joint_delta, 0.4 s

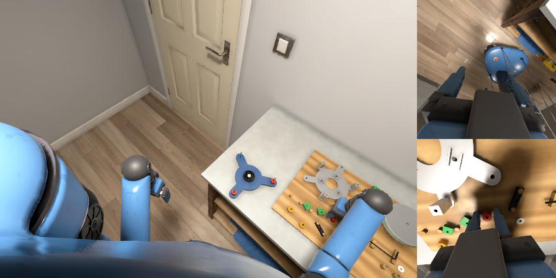R joints 28 3 98 0 -101 -6, 412 -391 29, 0 0 -100, -38 -93 0, 33. L joints 21 -23 137 0 -114 -21, 264 287 110, 0 0 -100, 0 -100 0, 94. Torso joints 783. Base. Camera 98 22 836, 53 17 -83, 31 -95 0

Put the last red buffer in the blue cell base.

R500500493500507500467 B500500500
